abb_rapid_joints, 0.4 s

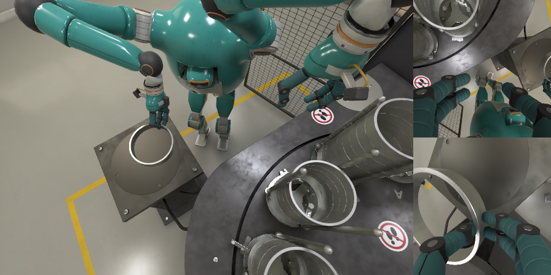R joints 147 59 -103 133 -84 69 104, 398 -86 221, 36 -3 -93, -93 7 -36, 0, tips 0 -9 145, 12 7 146, -12 7 146. L joints 165 8 103 82 -130 -115 46, 404 318 497, 6 -11 -99, 26 -96 12, 43, tips 0 36 146, 12 -24 147, -12 -24 147. Torso joints 430. Camera 668 199 853, -37 -15 -92, -23 97 -6
T_ROB_R: MoveAbsJ [146.6,59.3,-103.1,132.9,-84.3,69.4,104.3], vmax, fine, tool0;
T_ROB_R: g_MoveTo 0.0;
T_ROB_R: Set_thumb [0.0,-9.5,144.7];
T_ROB_R: Set_index [11.5,7.2,146.0];
T_ROB_R: Set_middle [-11.5,7.5,145.8];
T_ROB_L: MoveAbsJ [165.0,7.8,103.1,81.9,-130.0,-115.1,46.3], vmax, fine, tool0;
T_ROB_L: g_MoveTo 42.7;
T_ROB_L: Set_thumb [0.0,35.9,146.1];
T_ROB_L: Set_index [11.5,-24.0,147.0];
T_ROB_L: Set_middle [-11.5,-24.0,147.0];
Set_torso [429.8];

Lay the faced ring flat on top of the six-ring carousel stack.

T_ROB_R: MoveAbsJ [148.0,59.0,-96.7,126.0,-77.1,68.8,81.6], vmax, fine, tool0;
T_ROB_R: Set_thumb [0.0,13.7,130.9];
T_ROB_R: Set_index [11.5,-11.8,136.1];
T_ROB_R: Set_middle [-11.5,-10.6,137.1];
T_ROB_L: MoveAbsJ [165.0,6.5,103.9,84.5,-124.8,-115.1,57.4], vmax, fine, tool0;
T_ROB_L: g_MoveTo 19.3;
T_ROB_L: Set_thumb [0.0,18.1,142.2];
T_ROB_L: Set_index [11.5,-13.1,144.0];
T_ROB_L: Set_middle [-11.5,-13.1,144.0];
